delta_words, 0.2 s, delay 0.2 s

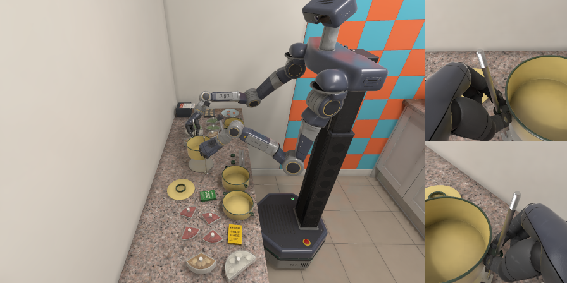R -123 727 1062, 18 89 -43, -92 0 -38, 0, tips 16 37 124, 16 56 126, 7 45 63, -10 43 56, -22 42 51. L -62 728 910, -19 89 42, 91 0 40, 0, tips 21 -36 124, 22 -56 126, 7 -45 63, -10 -43 55, -22 -42 51. Base. Camera 872, -2 58 81, 100 3 0

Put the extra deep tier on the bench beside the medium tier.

R right 1 up 28 near 3 tipaway 0t500519493i504480492m500500500r500500500l500500500 L left 1 up 30 away 4 cw 1 open 1t495481493i498519491m500501501r500500500l500500500 B500500500
